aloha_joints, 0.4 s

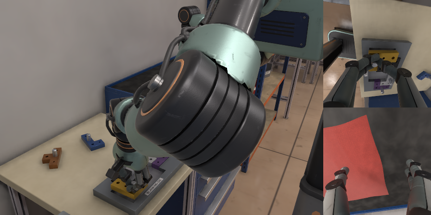R joints 27 0 87 0 -115 -90, 545 -237 1033, 0 0 -100, 0 100 0, 126, tips 0 -75 146, 12 74 147, -12 74 147. L joints -45 58 125 43 -55 -138, 269 345 928, 17 -15 -97, 97 22 14, 0, tips 0 7 145, 12 -2 145, -12 -13 147. Torso joints 885. Base. Camera -161 718 1416, 60 -68 -43, -74 -67 2
[-0.782, 1.014, 2.178, 0.744, -0.968, -2.404, 0.00, 0.000, 0.007, 0.145, 0.012, -0.002, 0.145, -0.012, -0.013, 0.147, 0.477, -0.001, 1.526, -0.002, -2.003, -1.570, 1.00, 0.000, -0.075, 0.146, 0.012, 0.074, 0.147, -0.012, 0.074, 0.147, 0.885, 0.000, 0.000, 0.000]

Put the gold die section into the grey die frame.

[-0.774, 0.970, 2.143, 0.753, -0.948, -2.484, 0.00, 0.000, -0.007, 0.137, 0.012, -0.002, 0.145, -0.012, 0.007, 0.137, 0.477, 0.000, 1.525, -0.001, -2.002, -1.570, 1.00, 0.000, -0.075, 0.146, 0.012, 0.074, 0.147, -0.012, 0.074, 0.147, 0.886, 0.000, 0.000, 0.000]
